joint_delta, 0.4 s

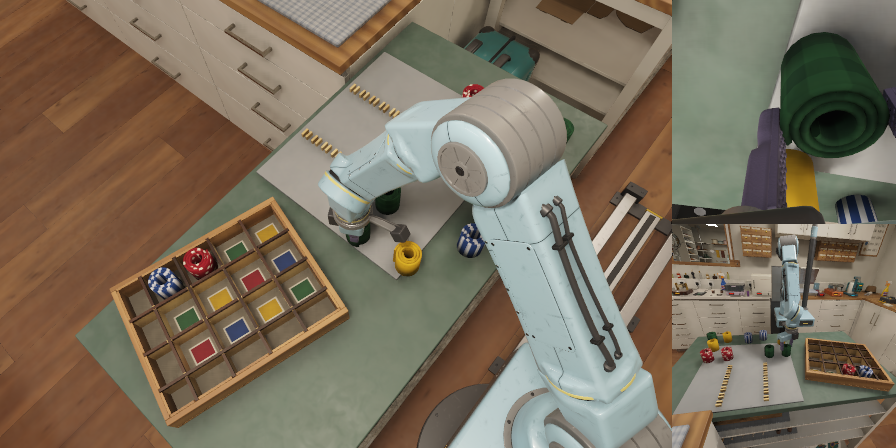R joints 17 41 11 111 -25 34 -31, 537 -72 66, 0 -1 -100, 47 -88 1, 52. Torso joints 529. Base. Camera 259 210 910, 34 -29 -89, -75 -66 -7

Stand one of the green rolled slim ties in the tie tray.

R512445520487501580461496 B500500500
